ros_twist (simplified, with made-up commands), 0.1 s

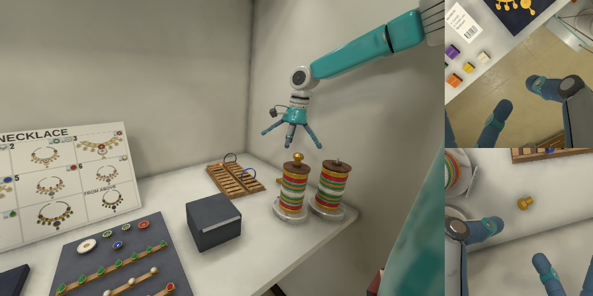R 379 -653 992, 10 1 -100, 26 -97 2, 43, tips 0 -28 123, 96 0 109, 0 28 123, -96 0 108. L 446 283 1258, 0 0 -100, -17 -99 0, 23, tips 0 18 123, 96 0 109, 0 -18 123, -96 0 109. Base. Head -46 21. Camera 141 -67 1193, 65 -67 -36, -72 -70 0

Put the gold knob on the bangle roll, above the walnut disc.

right_twist: {linear: {x: 0.016, y: -0.037, z: -0.049}, angular: {x: 0.07, y: -0.04, z: -0.70}}
right_gripper: {position: 0.043}
right_thumb: {thumb_x: 0.000, thumb_y: 0.000, thumb_z: 0.000}
right_index: {index_x: 0.000, index_y: 0.000, index_z: 0.000}
right_middle: {middle_x: 0.000, middle_y: 0.000, middle_z: 0.000}
right_ring: {ring_x: 0.000, ring_y: 0.000, ring_z: 0.000}
left_twist: {linear: {x: 0.000, y: 0.000, z: 0.000}, angular: {x: 0.00, y: 0.00, z: 0.00}}
left_gripper: {position: 0.023}
left_thumb: {thumb_x: 0.000, thumb_y: 0.000, thumb_z: 0.000}
left_index: {index_x: 0.000, index_y: 0.000, index_z: 0.000}
left_middle: {middle_x: 0.000, middle_y: 0.000, middle_z: 0.000}
left_ring: {ring_x: 0.000, ring_y: 0.000, ring_z: 0.000}
cmd_vel: {linear: {x: 0.000, y: 0.000}, angular: {z: 0.00}}
head: {pan: 0.00, tilt: 0.00}
